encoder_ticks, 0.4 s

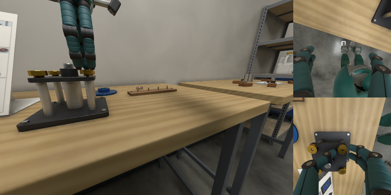R joints 142 63 -98 113 -62 79 85, 428 -104 122, 0 0 -100, -98 20 0, 27, tips 0 -23 146, 12 22 147, -12 22 147. L joints 120 72 -54 129 -58 102 1, 330 150 179, 0 0 -100, 0 -100 0, 126, tips 0 75 145, 12 -74 147, -12 -74 147. Torso joints 404. Base. Camera 170 -60 101, 74 -62 -26, -65 -76 0
3660,2768,935,3335,1342,2949,3015,27,0,-23,146,12,22,147,-12,22,147,3419,2868,1430,3518,1394,3210,2058,126,0,75,145,12,-74,147,-12,-74,147,404,0,0,2048

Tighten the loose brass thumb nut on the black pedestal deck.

3586,2768,1027,3335,1307,2999,2415,28,0,-23,146,12,22,147,-12,21,147,3415,2868,1428,3518,1391,3208,2057,126,0,75,145,12,-74,147,-12,-74,147,405,0,0,2048
